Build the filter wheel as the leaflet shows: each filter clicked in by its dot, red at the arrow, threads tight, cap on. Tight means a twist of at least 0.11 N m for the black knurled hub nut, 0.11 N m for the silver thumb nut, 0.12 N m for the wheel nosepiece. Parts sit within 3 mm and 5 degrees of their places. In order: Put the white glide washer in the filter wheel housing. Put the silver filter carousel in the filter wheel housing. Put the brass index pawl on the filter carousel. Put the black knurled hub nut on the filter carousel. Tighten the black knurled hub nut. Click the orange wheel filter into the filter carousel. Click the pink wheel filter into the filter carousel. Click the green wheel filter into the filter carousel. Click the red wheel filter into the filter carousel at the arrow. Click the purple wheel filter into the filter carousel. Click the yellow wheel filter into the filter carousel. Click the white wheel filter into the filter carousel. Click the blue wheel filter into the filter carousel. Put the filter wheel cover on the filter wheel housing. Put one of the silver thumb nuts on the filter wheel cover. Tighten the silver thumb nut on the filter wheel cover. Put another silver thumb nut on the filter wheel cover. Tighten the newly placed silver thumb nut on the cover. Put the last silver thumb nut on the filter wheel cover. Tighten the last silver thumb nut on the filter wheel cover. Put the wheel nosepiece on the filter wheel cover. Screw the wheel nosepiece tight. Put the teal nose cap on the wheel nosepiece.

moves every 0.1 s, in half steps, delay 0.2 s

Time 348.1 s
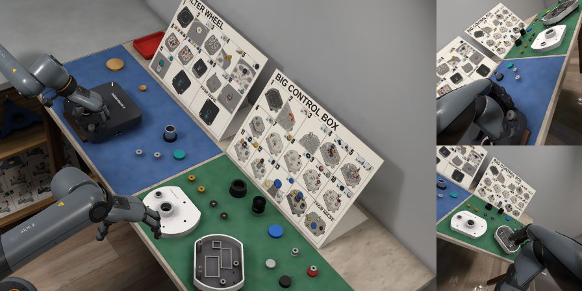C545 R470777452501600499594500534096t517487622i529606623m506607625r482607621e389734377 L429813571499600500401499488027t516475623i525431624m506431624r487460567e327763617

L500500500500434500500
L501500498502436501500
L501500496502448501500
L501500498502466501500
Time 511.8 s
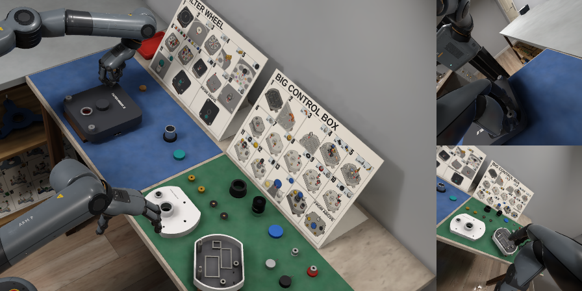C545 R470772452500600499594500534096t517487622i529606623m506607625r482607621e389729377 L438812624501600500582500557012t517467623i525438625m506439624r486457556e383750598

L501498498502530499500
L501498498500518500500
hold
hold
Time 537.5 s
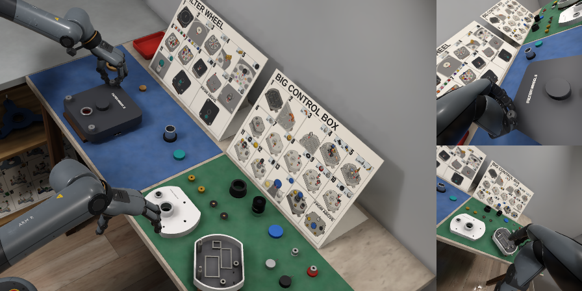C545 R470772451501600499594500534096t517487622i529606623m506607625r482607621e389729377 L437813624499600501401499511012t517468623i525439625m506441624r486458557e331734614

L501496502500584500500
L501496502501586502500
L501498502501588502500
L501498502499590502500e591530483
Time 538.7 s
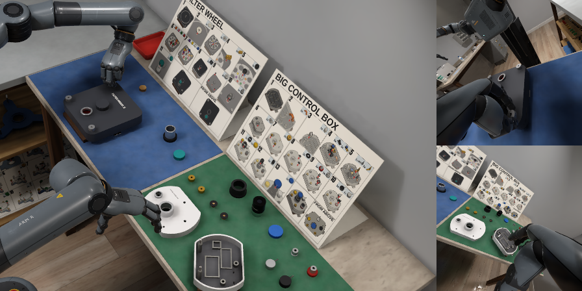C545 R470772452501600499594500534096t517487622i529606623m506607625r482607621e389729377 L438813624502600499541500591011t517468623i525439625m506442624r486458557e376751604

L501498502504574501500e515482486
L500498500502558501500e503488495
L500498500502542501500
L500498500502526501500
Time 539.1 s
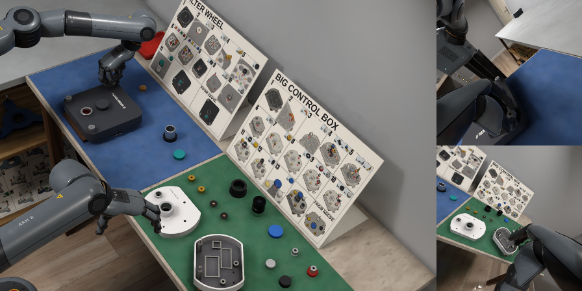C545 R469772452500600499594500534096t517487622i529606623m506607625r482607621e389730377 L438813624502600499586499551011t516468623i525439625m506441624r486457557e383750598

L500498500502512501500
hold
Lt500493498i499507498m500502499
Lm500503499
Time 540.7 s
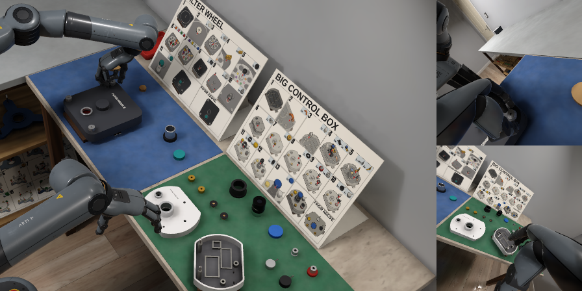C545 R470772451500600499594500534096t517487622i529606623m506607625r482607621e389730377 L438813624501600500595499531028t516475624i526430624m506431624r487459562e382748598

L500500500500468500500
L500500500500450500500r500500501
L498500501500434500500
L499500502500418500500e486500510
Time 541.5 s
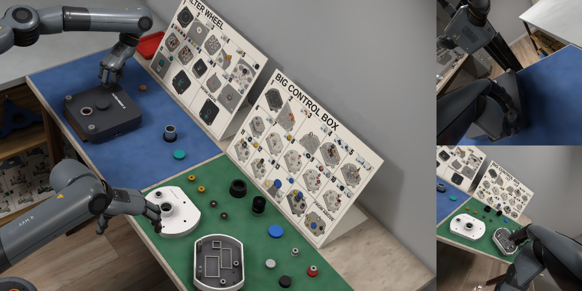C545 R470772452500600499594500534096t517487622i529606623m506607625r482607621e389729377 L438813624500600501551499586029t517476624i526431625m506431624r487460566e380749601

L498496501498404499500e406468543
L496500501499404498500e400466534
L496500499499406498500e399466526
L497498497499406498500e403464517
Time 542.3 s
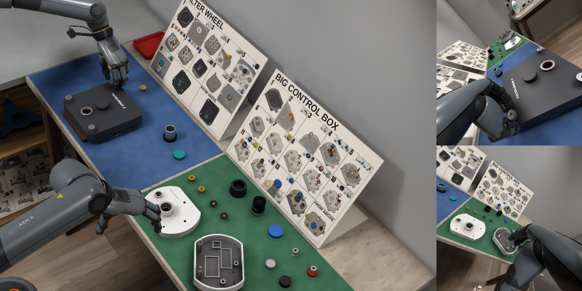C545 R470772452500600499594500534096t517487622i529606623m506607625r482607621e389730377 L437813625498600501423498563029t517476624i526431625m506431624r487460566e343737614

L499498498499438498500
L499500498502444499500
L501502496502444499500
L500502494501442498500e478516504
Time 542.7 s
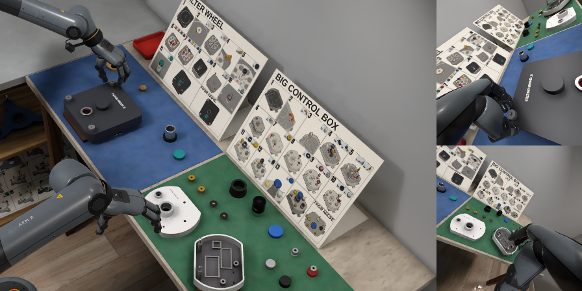C545 R470772451500600499594500534096t517487622i529606623m506607625r482607621e389729377 L437813625498600500401498512029t517476624i526431625m506431624r487460566e333731613

L500502494501442498500e483528507
L499502498499432498500e496526507
L500500500499418498500
L502500499500406500500
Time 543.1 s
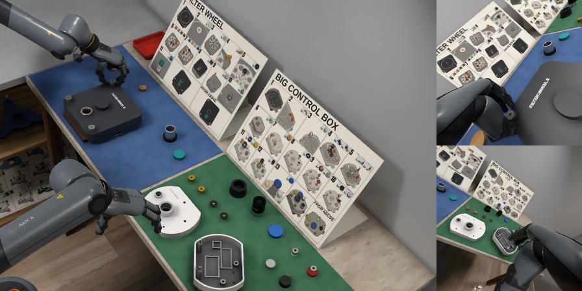C545 R470772452500600499594500534096t517487622i529606623m506607625r482607621e389730377 L437813624498600500405498470029t517476624i526431625m506431624r487460566e329734613

L504500499502406499500
L502500499502412499500
L501500502500426500500e562494493
L500500500501444502500
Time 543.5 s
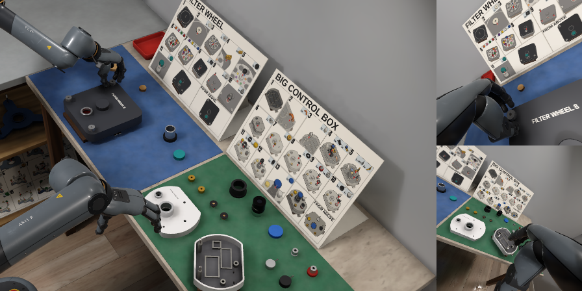C545 R470772452501600499594500534096t517487622i529606623m506607625r482607621e389730377 L437813623499600499443499418029t517476624i526431625m506431625r487460566e336736614

L500498500501460502500
L498500501501476502500
hold
hold
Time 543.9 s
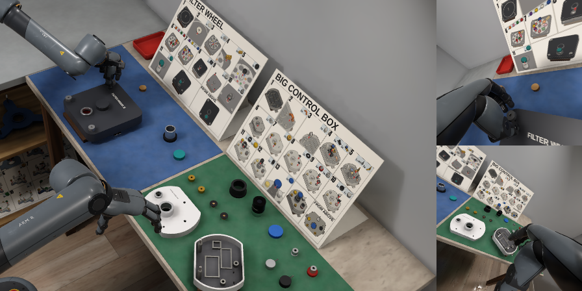C545 R470772452501600499594500534096t517487622i529606623m506607625r482607621e389730377 L437813624500600499484499401029t517476624i526431625m506431625r487460566e347735613

Lt500499500i500501500
L501500498t500497500i500502500m500501500
L503500497t500493499i500504499m500503499r500499498
Lt500496500i500505500m500505500r500499500
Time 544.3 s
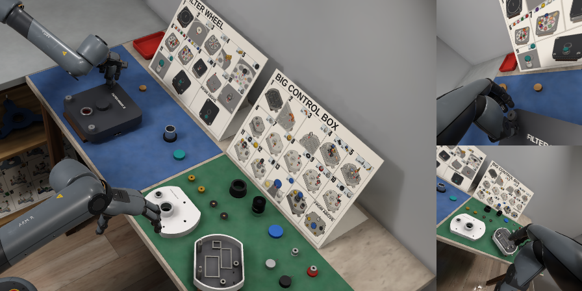C545 R470772452501600499594500534096t517487622i529606623m506607625r482607621e389730377 L437813624499600499488499401028t517475624i526431625m506431625r487460566e348735613

Lt500496500i500505500m500509500r500500501
Li500504500m500504500
Lt500497500i500505500m500505500
Lt500499500i500501500m500501500
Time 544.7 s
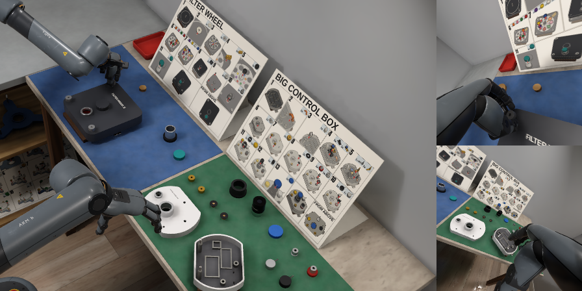C545 R470772452500600499594500534096t517487622i529606623m506607625r482607621e389730377 L437813623499600499488499401016t517470623i525437625m506438624r487460567e348735613

Lt500495498i500502499m500502499r500500498
Lt501491497i500503498m500503498r500500497
L499500498500502500500r500500497
L499500498500512500500i500504499m500504499r500500497
L500500500500524500500t501492498i500505499r500500497
L498498501500542500500r500500497
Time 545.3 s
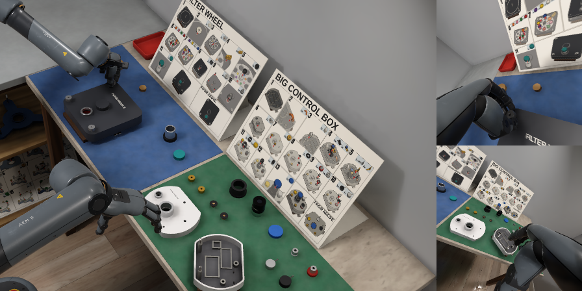C545 R470772452500600499594500534096t517487622i529606623m506607625r482607621e389730377 L437813623499600499488499401013t517468623i525438624m506439624r487460564e348735613

L498500499499558498500t500492498r500500497
L498500499498572499500
L498498501498582501500t500491498i500505499m500505498r500499497
L500500500500586500500t500490497i500506498
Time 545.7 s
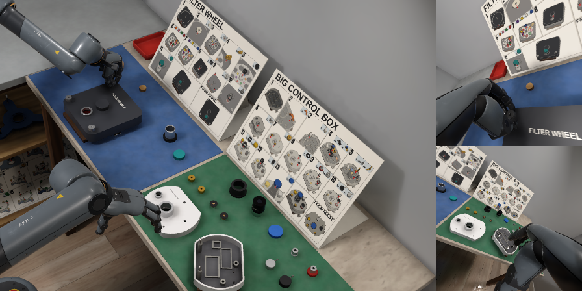C545 R470772452500600499594500534096t517487622i529606623m506607625r482607621e389730377 L437813623499600500459499409012t517468623i525439624m506440624r487460560e341736614

L500500500499586498500e460492497
L500500500499580498500r500499499
L499500502500572500500
L499498502500566500500
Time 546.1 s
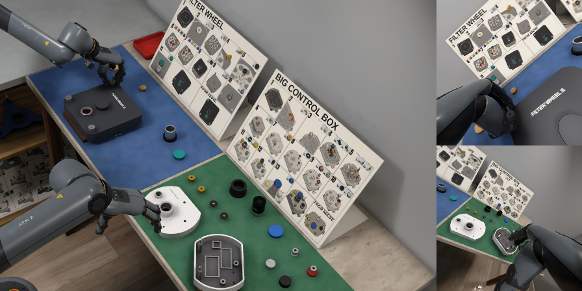C545 R470771452501600499594500534096t517487622i529606623m506607625r482607621e389729377 L437813623499600500413499450012t517468623i525439624m506440624r487459558e330736614

L499498502500564500500
L501498502500564500500
L501498502501566502500e526518505
L501498502501572502500e535528507
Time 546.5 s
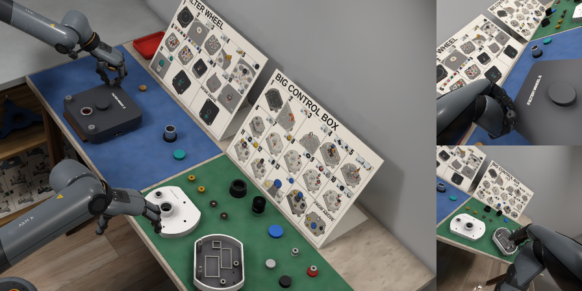C545 R470772451500600499594500534096t517487622i529606623m506607625r482607621e389729377 L437813624499600501400499499012t517468623i525439624m506440624r487458557e329734614

L501498502498578501500e550528507
L502498501498584501500e565526503
L502498501498588501500e577530499
L502498501501588502500e583532493
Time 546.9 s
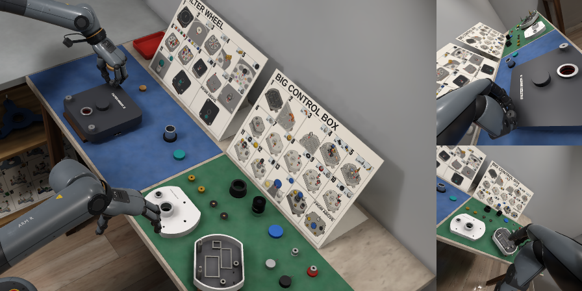C545 R470771451501600499594500534096t517487622i529606623m506607625r482607621e389730377 L437813624500600501413499550012t517468623i525439624m506440624r487458557e337739615

L502498501501588502500e589530485
L500498500501590502500e593530476
L500500500501588502500e595528469
L502500499501588502500e593526461
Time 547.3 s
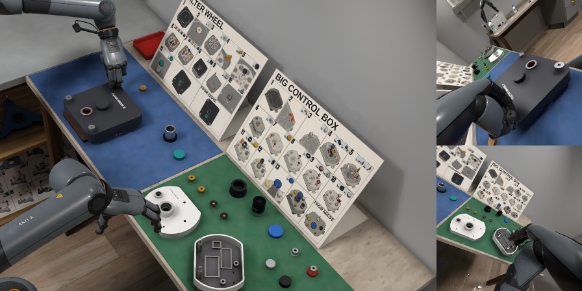C545 R470772452501600499594500534096t517487622i529606623m506607625r482607621e389729377 L437813625501600501461499592012t518467623i525438624m506440624r487458557e353745614

L502498499501588504500e591520454
L502498499501588504500e581514448
Re500504500 L501498498502588501500e566510454
L501498498502588501500e548504464
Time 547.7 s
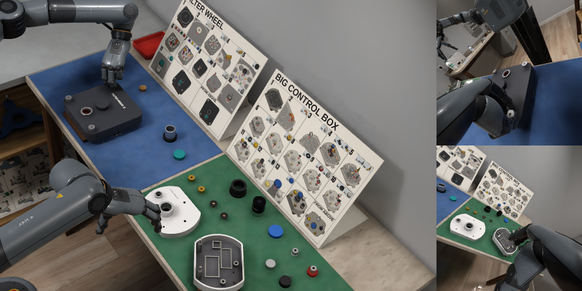C545 R470771452501600499594500534096t517487622i529606623m506607625r482607621e389729377 L437813625502600500526499597011t518467623i525438624m506440624r487458557e372750606

L501498498503584503500e532492472
L501498498503574503500e517484485
L501498498502560501500e503484495
L501498498502542501500
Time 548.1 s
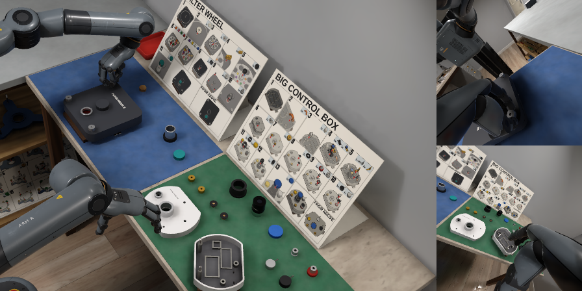C545 R470772452500600499594500534096t517487622i529606623m506607625r482607621e389730377 L438813624502600500578499562011t518467623i525438624m506440624r487458557e382751599

L501498498501526502500
L499496498501512502500
hold
hold
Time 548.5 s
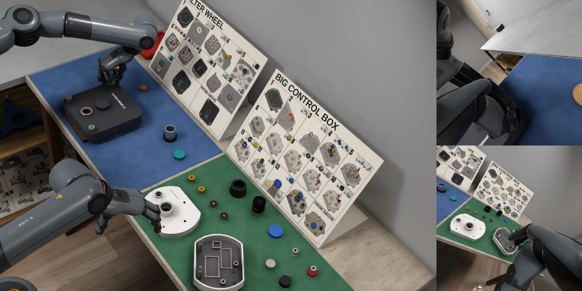C545 R470771452501600499594500534096t517487622i529606623m506607625r482607621e389730377 L438813624502600499594499533011t518467623i525438624m506440624r487458557e382749598

Lt499492498r500499499
Lt499497499i500502499m500502499r500499500
Lt500501500i500499500m500499500r500501500
L501498498i500499500r500501501
Lt500501500i500498500m500498500
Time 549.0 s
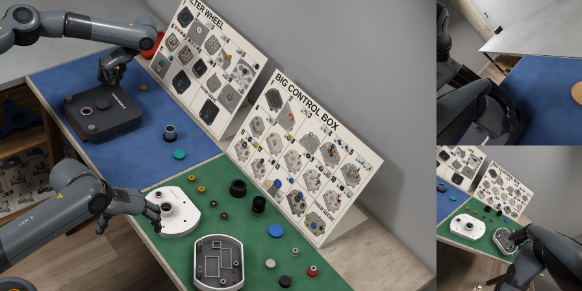C545 R470772452500600499594500534096t517487622i529606623m506607625r482607621e389730377 L438813624501600499595499531012t518468623i525438624m506440624r486457556e382749599

Lt500502500i500498500m500498500
Lt500505500i500496500m500495500
Lt500506500i500495500m500493500r500501504
Li500497500r500502506
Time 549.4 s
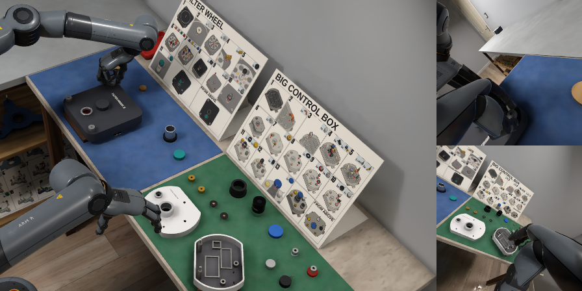C545 R470772451500600499594500534096t517487622i529606623m506607625r482607621e389730377 L438813624501600500595499531017t518469623i525435624m506438624r487458557e383749598

Lr500502506
Lr500500505
L500500500500490500500m500499500
L501500502500476500500t499501501r500500502
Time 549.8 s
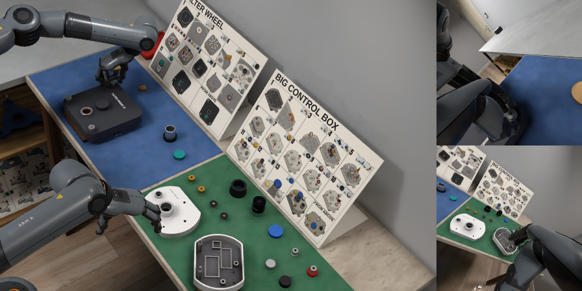C545 R470772452500600499594500534096t517487622i529606623m506607625r482607621e389730377 L438813624501600500595499531027t517475623i526431624m506431624r487460563e383749598

L501500502500458500500
L498500501500442500500r500500501
L496500501500426500500e494500508
L497500503500412500500e478494519
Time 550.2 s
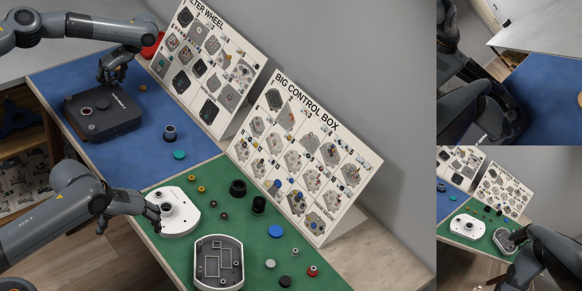C545 R470772451501600499594500534096t517487622i529606623m506607625r482607621e389730377 L438813624501600500588499547029t517476624i526431624m506430624r487460566e383750598

L498498501500408500500e456488535
L498498501499406498500e432480548
L498498501499404498500e418472550
L496498501499406498500e409470546
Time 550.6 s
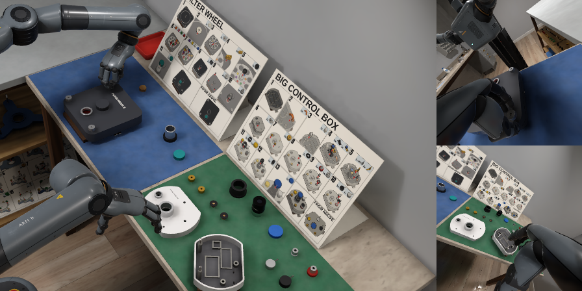C545 R470772452500600499594500534096t517487622i529606623m506607625r482607621e389729377 L438813624500600501544499590029t517476624i526431624m506430624r487460567e379749602

L498496501499406498500e403466540
L498498499499404498500e400466530
L498500499499404498500e402466521
L498500499499406498500e408468511
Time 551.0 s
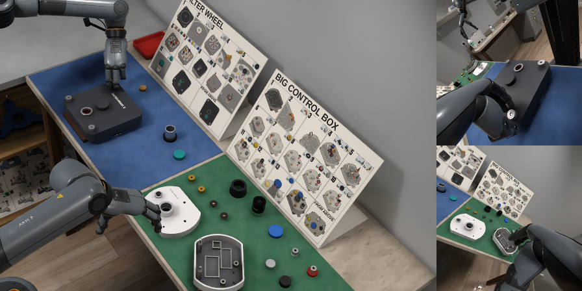C545 R470772452500600499594500534096t517487622i529606623m506607625r482607621e389729377 L437813625499600502475498597029t517476624i526431624m506430624r487460567e360743611

L498498499499408498500e416466505
L498502499499412498500e429472499
L499500498501420498500e446472494
L499500496501432498500e460476492
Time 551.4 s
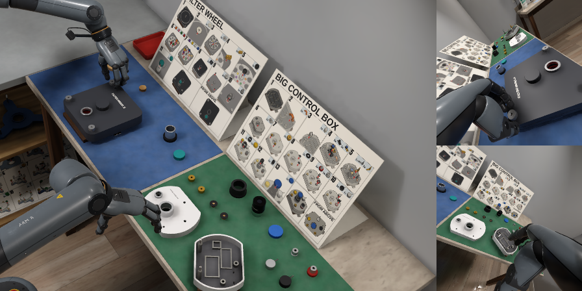C545 R470772452500600499594500534096t517487622i529606623m506607625r482607621e389730377 L437813625498600501418498557029t517476624i526431624m506430624r487460567e341736614

L501498496501442498500
L501500496501444498500
L500502494499442498500e478510502
L499502496499442498500e481522507
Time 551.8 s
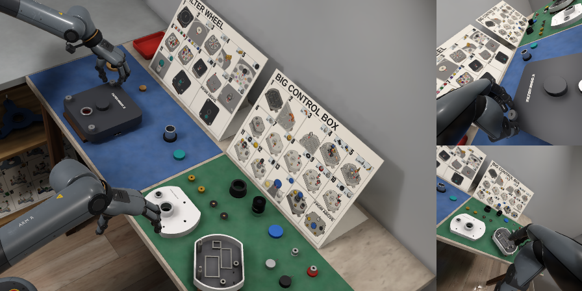C545 R470772451500600499594500534096t517487622i529606623m506607625r482607621e389730377 L437813625498600500400498507029t517476624i526431624m506430624r487460567e332731613

L499502498500438500500e490526507
L501500498502424499500e508520506
L501500498502412499500e530510504
L504498499501406498500e551500502
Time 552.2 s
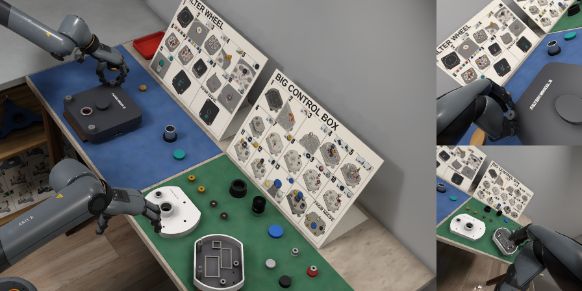C545 R470772452501600499594500534096t517487622i529606623m506607625r482607621e389729377 L437813624498600500407498463029t517476624i526431624m506430624r487460567e329734614

L504500499499406498500e564498499
L502502499500418500500
L499502498501434502500
L499502498501452502500
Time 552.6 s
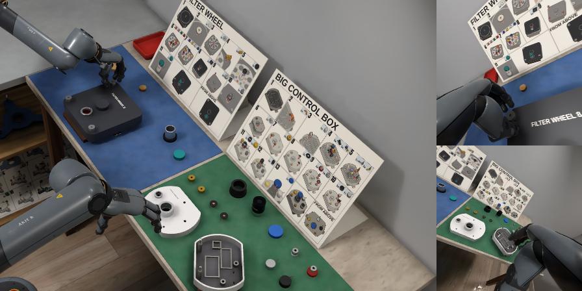C545 R470772452501600499594500534096t517487622i529606623m506607625r482607621e389729377 L437813623500600499451499413029t517476624i526431624m506430624r487460567e338735614

L498502501501468502500
hold
L499500498500496500500
hold
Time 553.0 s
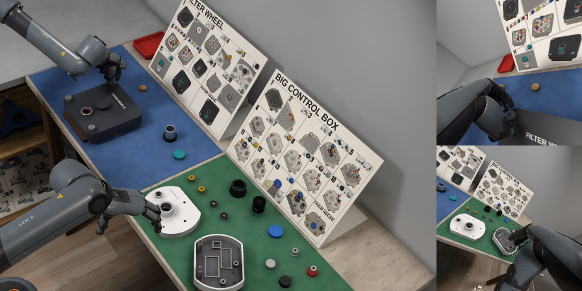C545 R470772452501600499594500534096t517487622i529606623m506607625r482607621e389729377 L437813623500600499486499401029t517476624i526431624m506430624r487460567e348736613

hold
Lt500496500i500503500m500503500
Lt500490500i499508500m500508500
Lt500498499i500501500m500501500
Lt501494498i500502499m500502499r500500499
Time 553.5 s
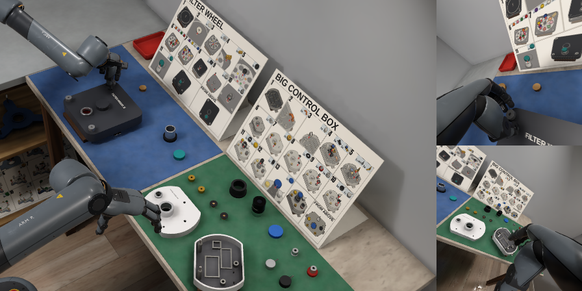C545 R470772452501600499594500534096t517487622i529606623m506607625r482607621e389729377 L437813623500600499488499401028t517475624i525432624m506431624r487460567e348736613

Lt501490497i500505498m500505498r500500497
Lt501486497i499507499m500507498
Lt501491498i500505499m500504499r500500497
Lr500500497
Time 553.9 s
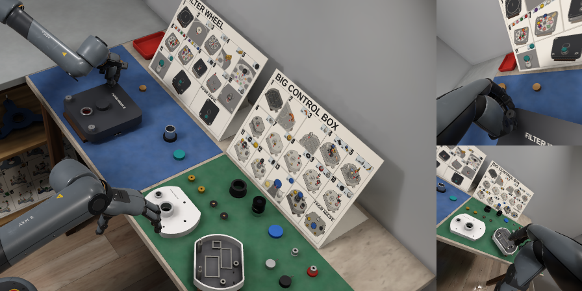C545 R470772452500600499594500534096t517487622i529606623m506607625r482607621e389729377 L437813623500600499488499401013t517467622i525437624m506437623r487460565e348736613

L501500502500502500500t501494498i500503499r500500497
L501500502500512500500r500500497
L498500501500526500500m500502500r500500497
L498500501500544500500
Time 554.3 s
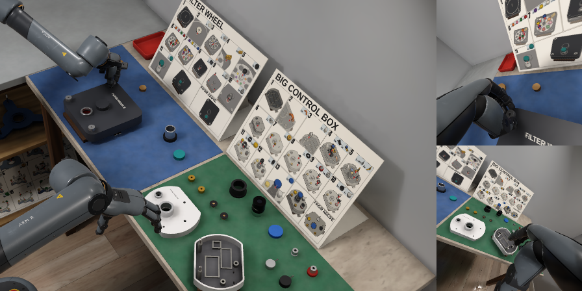C545 R470772452500600499594500534096t517487622i529606623m506607625r482607621e389729377 L437813623500600499486499401013t517467623i525437624m506438623r487460561e348736613

L499500502500560500500r500499498
L499498502500572500500e443496504
L501498504500584500500t500491498i500504499m500502499r500499498e442494500
L501498504500588500500t500490497m500503498r500499499
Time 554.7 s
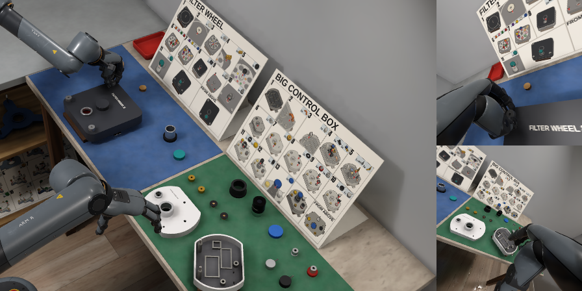C545 R470772451500600499594500534096t517487622i529606623m506607625r482607621e389729377 L437813623499600500452499412013t518467623i525437624m506438624r487459558e340736614

L499498502499586498500t500489497i500504499r500499499
L501498504498578499500t501489497m500503499
L501496504498572501500i500505499
L501496504500566500500
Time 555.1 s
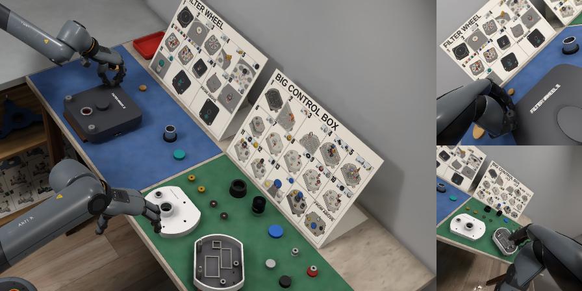C545 R470772452501600499594500534096t517487622i529606623m506607625r482607621e389730377 L436813623499600500409499458012t517466623i525438624m506438623r486458557e330735614

L503498503499564498500
L503498503499564498500
L503498503500568500500e529516506
L502498501500572500500e538526508
